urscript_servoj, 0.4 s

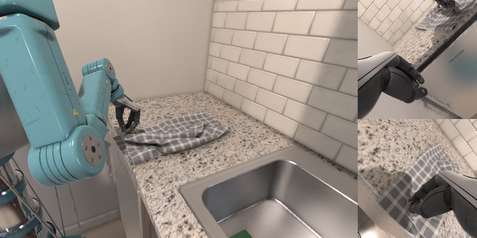R joints -18 25 -10 140 -2 -98 56, 269 -275 974, -15 11 -98, 80 -57 -18, 0, tips 14 41 124, 21 53 126, 5 50 124. L joints 2 27 -45 124 15 -56 6, 308 31 956, 12 -13 -98, -66 73 -18, 10, tips 15 -34 124, 21 -59 125, 4 -60 125. Torso joints 470. Camera -243 -619 1324, 85 25 -46, 30 -95 5
servoj([-0.3229, 0.4394, -0.1727, 2.4386, -0.0395, -1.7168, 0.9827]) # right
rq_move(255) # right
set_thumb([0.014, 0.041, 0.124]) # right
set_index([0.021, 0.053, 0.126]) # right
set_middle([0.005, 0.050, 0.124]) # right
servoj([0.0375, 0.4726, -0.7916, 2.1569, 0.2594, -0.9782, 0.1068]) # left
rq_move(229) # left
set_thumb([0.015, -0.034, 0.124]) # left
set_index([0.021, -0.059, 0.125]) # left
set_middle([0.004, -0.060, 0.125]) # left
set_torso([0.470])

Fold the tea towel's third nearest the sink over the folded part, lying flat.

servoj([-0.3222, 0.4371, -0.1761, 2.4369, -0.0442, -1.7154, 0.9840]) # right
set_thumb([0.018, 0.071, 0.109]) # right
set_index([0.019, 0.032, 0.115]) # right
set_middle([0.004, 0.042, 0.119]) # right
